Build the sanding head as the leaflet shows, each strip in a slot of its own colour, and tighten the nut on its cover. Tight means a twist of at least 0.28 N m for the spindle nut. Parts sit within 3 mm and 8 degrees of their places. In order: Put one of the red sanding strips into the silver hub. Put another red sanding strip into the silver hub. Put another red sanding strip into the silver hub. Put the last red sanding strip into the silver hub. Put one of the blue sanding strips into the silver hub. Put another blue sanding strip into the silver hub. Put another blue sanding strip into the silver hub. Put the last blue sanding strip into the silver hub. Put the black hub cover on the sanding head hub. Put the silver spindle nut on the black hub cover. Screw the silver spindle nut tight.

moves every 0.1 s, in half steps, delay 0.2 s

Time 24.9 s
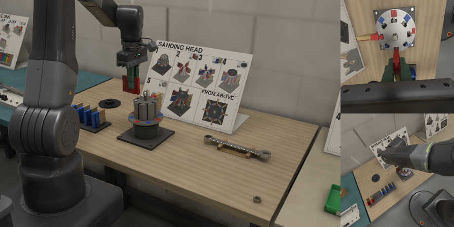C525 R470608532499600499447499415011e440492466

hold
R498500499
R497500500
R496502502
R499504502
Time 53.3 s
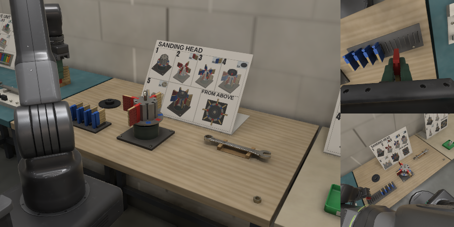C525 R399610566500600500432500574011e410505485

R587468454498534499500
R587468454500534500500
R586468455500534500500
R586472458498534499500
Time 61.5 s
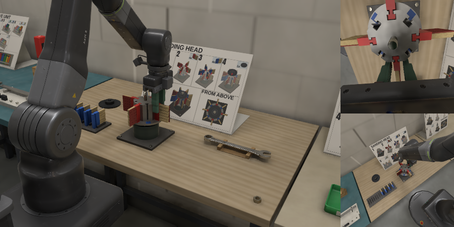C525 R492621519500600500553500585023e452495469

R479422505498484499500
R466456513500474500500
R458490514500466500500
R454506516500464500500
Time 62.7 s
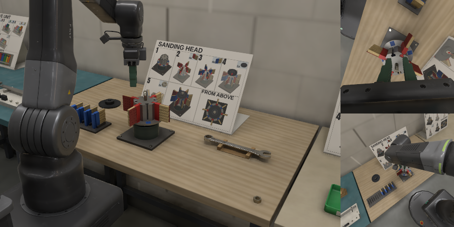C525 R470603527500600500494500600023e439490459

R454522514500464500500
R455526515500462500500
R455528515502462501500
R454530516502464501500
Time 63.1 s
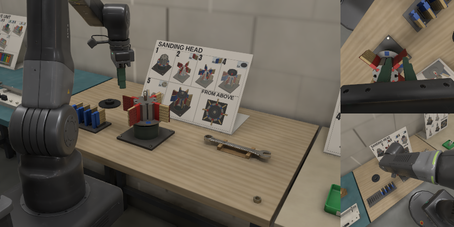C525 R458607531501600500463500593023e435491463

R452530515500464500500
R452530515500464500500
R452528515499464502500
R454528516500464503500
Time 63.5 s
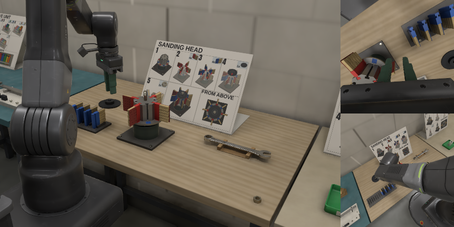C525 R449613535501600500441500581023e432493468

R455534515502464501500
R463554511500470500500
R475574507500478500500
R488582504
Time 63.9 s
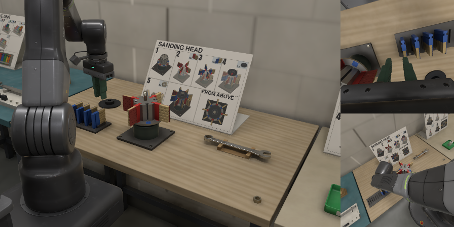C525 R439620539500600500421500561023e427496474

R498578499
R501562498
R501542498
R501520496
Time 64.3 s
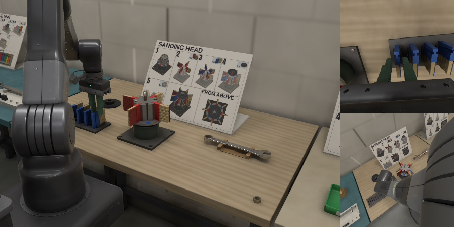C525 R435638540500600500415500553023e425504487

hold
hold
R501498498500498500477
hold
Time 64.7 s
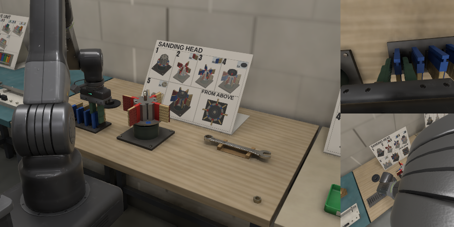C525 R435644540500600500415500553023e424507491

hold
hold
hold
hold
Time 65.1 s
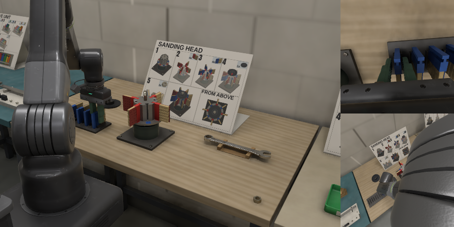C525 R435644540500600500415500552013e424507491

hold
hold
R500476497
R500452497
R501426498
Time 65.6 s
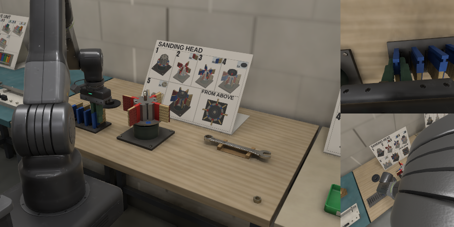C525 R435644540500600500415500552011e424507491

R501410498
R507404497500498500500
R517406497500492500500
R537418497500482500500
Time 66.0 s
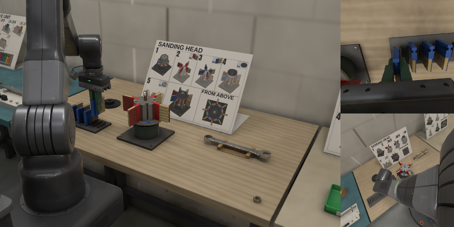C525 R435629540500600500415500552011e425500481

R557430496500472500500
R567438496500466500500
R567442496500464500500
R566450498498464499500
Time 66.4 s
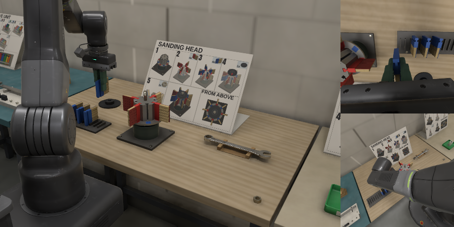C525 R443611540500600500409500540011e430493469

R566462498498464499500
R568478497501464498500
R568492497501466498500
R567498499500466500500
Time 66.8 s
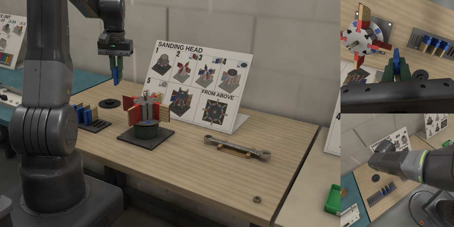C525 R458600539500600500401500514011e435491465

R564502499500466500500
R552520495501472498500
R538538495501478498500
R520542497
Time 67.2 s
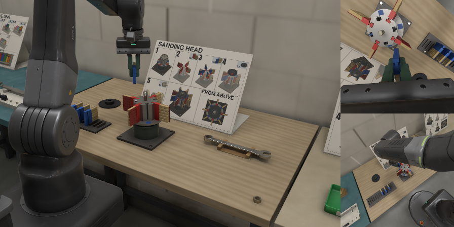C525 R472599539499600500401499487011e441493466

R506536499
R498520499
R500506497500500500500
hold
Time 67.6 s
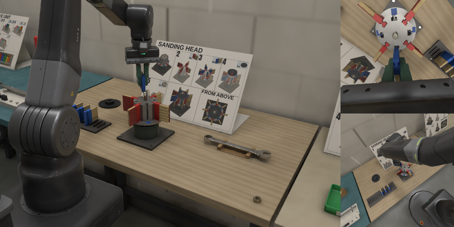C525 R478609539500600500403500477011e444495472

hold
R498498499
R497500498
hold
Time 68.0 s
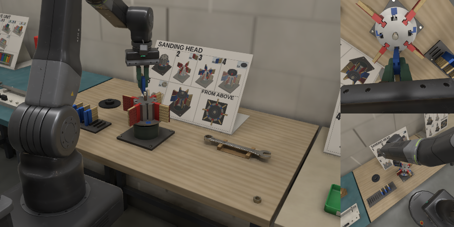C525 R478609539500600500403500477011e444495472

R500502497
R501504498
R501506498
R500506497
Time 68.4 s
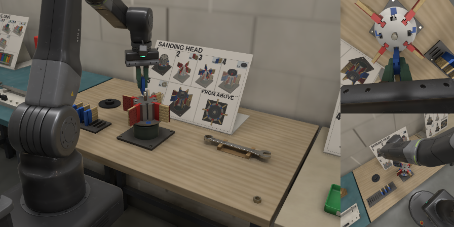C525 R478610539500600500403500477011e444495472

R500506497
R498506499
R498508499
R500510497
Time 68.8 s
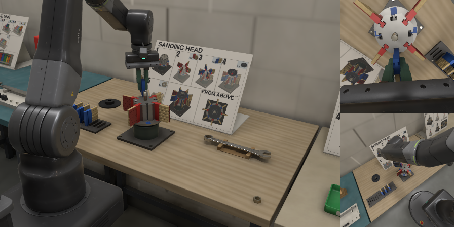C525 R478611539500600500403500477011e444496473

R500510497
R500510497
R500510497
R500510497
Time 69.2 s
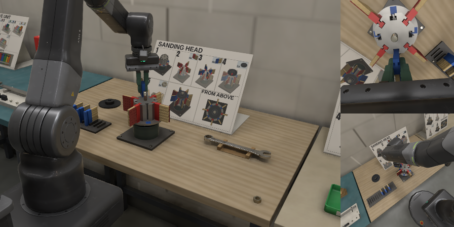C525 R478614539500600500403500477011e444497474

R500508497
R500508497
R500510500
R500510500
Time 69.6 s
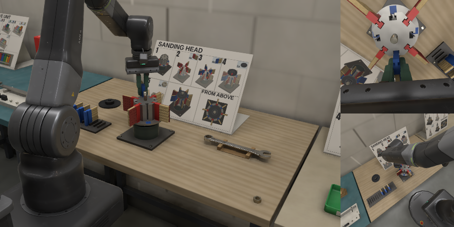C525 R478616539500600500403500477011e445497476

R500508497
R500510497
R500510497
R500510500
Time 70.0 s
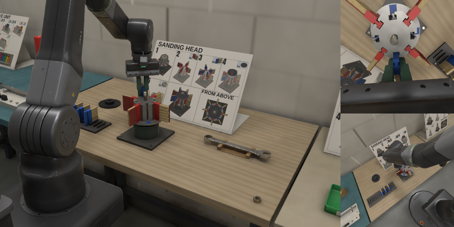C525 R478619539500600500403500477011e445498477

R500510500
R500510497
R500508497
R500508497
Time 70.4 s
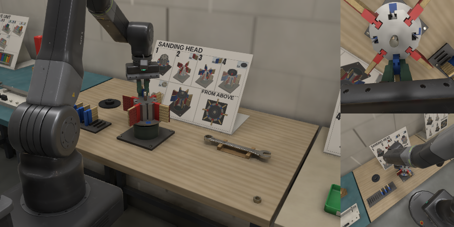C525 R478621539500600500403500477011e446499479

R500510497
R498510499
R498508499
R498506499
